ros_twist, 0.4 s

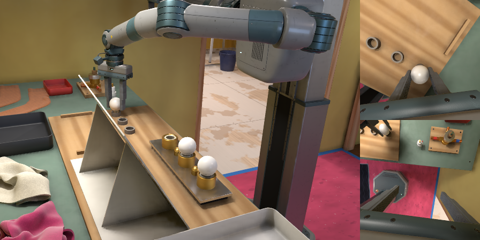R 335 -458 302, 0 0 -100, 0 -100 0, 128. L 583 -218 54, 0 1 -100, 66 -75 -1, 51. Base. Camera 895 1105 567, -37 -84 -39, -92 39 4

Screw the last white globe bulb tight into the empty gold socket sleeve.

right_twist: {linear: {x: 0.000, y: 0.000, z: 0.000}, angular: {x: 0.00, y: 0.00, z: 0.00}}
right_gripper: {position: 0.128}
left_twist: {linear: {x: 0.004, y: -0.002, z: 0.043}, angular: {x: -0.01, y: -0.01, z: 0.00}}
left_gripper: {position: 0.048}
cmd_vel: {linear: {x: 0.000, y: 0.000}, angular: {z: 0.000}}
